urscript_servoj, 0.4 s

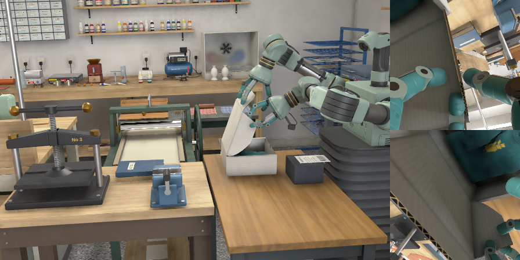R joints 122 16 -90 90 -121 115 99, 538 -34 269, 42 -3 -91, -40 89 -21, 113, tips 0 -65 147, 56 33 147, -54 32 147. L joints 108 34 -90 130 -162 104 154, 546 83 211, 83 -14 -53, 10 99 -11, 21, tips 0 19 147, 16 -9 146, -17 -8 146. Torso joints 266. Base. Camera 859 1611 622, -6 -96 -27, -100 7 -3
servoj([2.1370, 0.2746, -1.5703, 1.5661, -2.1174, 1.9986, 1.7357]) # right
rq_move(52) # right
set_thumb([0.000, -0.065, 0.147]) # right
set_index([0.056, 0.033, 0.147]) # right
set_middle([-0.054, 0.032, 0.147]) # right
servoj([1.8931, 0.5923, -1.5621, 2.2658, -2.8230, 1.8088, 2.6886]) # left
rq_move(217) # left
set_thumb([0.000, 0.019, 0.147]) # left
set_index([0.016, -0.009, 0.146]) # left
set_middle([-0.017, -0.008, 0.146]) # left
set_torso([0.266])
set_base([0.000, 0.000, 0.0000])

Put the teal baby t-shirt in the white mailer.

servoj([2.1272, 0.2765, -1.5723, 1.5693, -2.1221, 1.9924, 1.7410]) # right
set_middle([-0.056, 0.032, 0.147]) # right
servoj([1.9109, 0.6461, -1.5553, 2.2950, -2.7838, 1.7808, 2.6762]) # left
rq_move(173) # left
set_thumb([0.000, 0.034, 0.146]) # left
set_index([0.028, -0.016, 0.146]) # left
set_middle([-0.031, -0.016, 0.146]) # left
set_base([0.000, 0.000, 0.0001])
